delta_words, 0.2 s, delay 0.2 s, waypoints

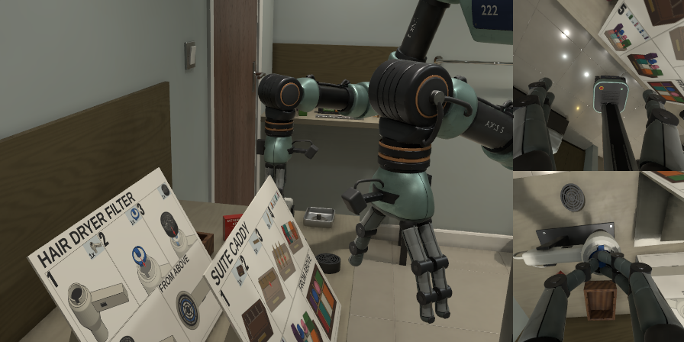R 51 409 1132, 0 100 0, -26 0 -97, 0, tips 0 -8 145, 12 7 147, -12 9 147. L 175 329 629, 0 100 0, -45 0 89, 126, tips 0 75 145, 12 -74 147, -12 -74 147. Base. Camera 581, 0 29 96, 100 -2 0

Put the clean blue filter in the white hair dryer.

R down 1 tipright 1 open 10t500493500i500506500m500504500 L right 0 B500500500
